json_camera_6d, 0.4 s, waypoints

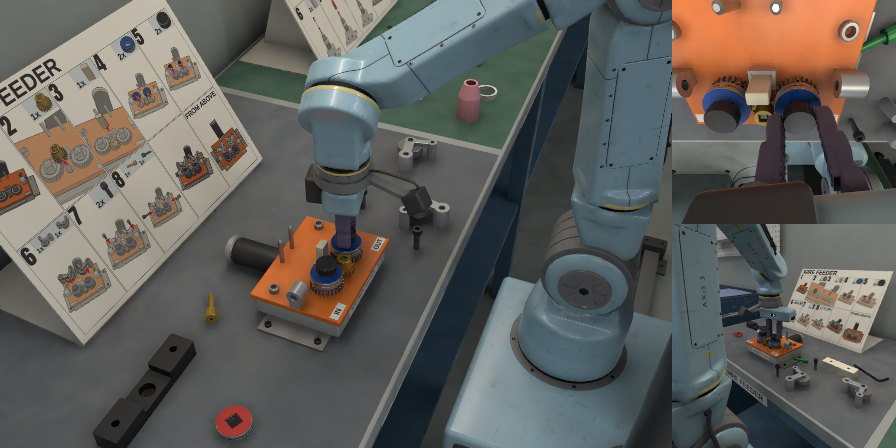R 11 14 913, 2 75 66, 20 -65 73, 24. Camera 698, -3 -75 -66
{"arm": {"position": [0.011, 0.014, 0.913], "rotation": [-0.979, -0.117, 0.166, 0.202, -0.651, 0.731], "gripper": 0.024}}

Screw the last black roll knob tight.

{"arm": {"position": [0.003, 0.011, 0.917], "rotation": [-0.529, -0.551, 0.646, 0.848, -0.365, 0.383], "gripper": 0.015}}
